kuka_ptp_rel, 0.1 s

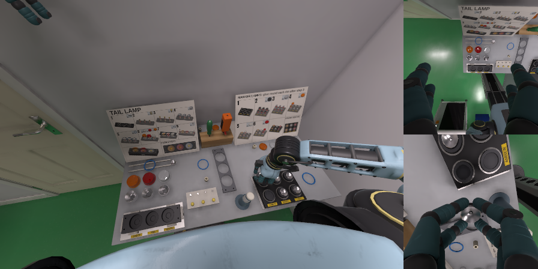R joints 55 90 -92 139 -120 67 76, 274 -299 140, 1 0 -100, -94 35 0, 4, tips 19 -10 130, 19 11 130, -19 13 130, -19 -13 130. L joints 148 24 -135 48 -43 115 -77, 489 284 647, 0 0 -100, 0 -100 0, 112, tips 19 66 131, 19 -66 131, -19 -66 131, -19 66 131. Torso joints 872. Base. Head -10 54. Camera 125 -14 713, 58 -11 -81, -18 -98 0

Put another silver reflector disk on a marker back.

R: PTP_REL {A1 -2.38, A2 0.97, A3 -2.32, A4 -1.41, A5 -3.36, A6 -4.04, A7 -0.02}
R: GRIP(0.0)
L: PTP_REL {A1 -0.09, A2 -0.07, A3 0.00, A4 -0.14, A5 0.00, A6 0.02, A7 -0.05}
